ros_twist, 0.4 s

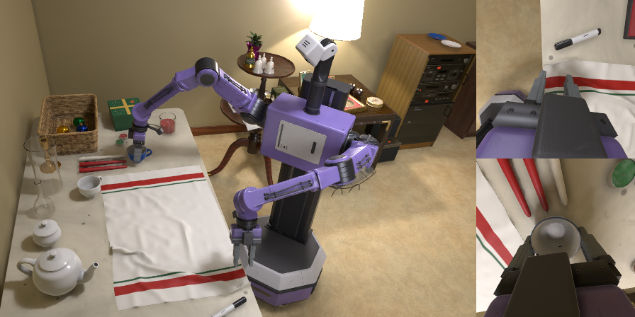R 357 -658 50, 8 -11 -99, -79 -62 0, 87. L 680 37 97, 36 21 -91, 57 -82 3, 38. Camera 1461 304 1119, -74 -31 -60, -46 88 10

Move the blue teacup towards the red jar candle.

right_twist: {linear: {x: -0.031, y: -0.019, z: 0.032}, angular: {x: -0.01, y: -0.02, z: -0.03}}
right_gripper: {position: 0.081}
left_twist: {linear: {x: 0.000, y: 0.000, z: 0.000}, angular: {x: 0.00, y: 0.00, z: 0.00}}
left_gripper: {position: 0.038}
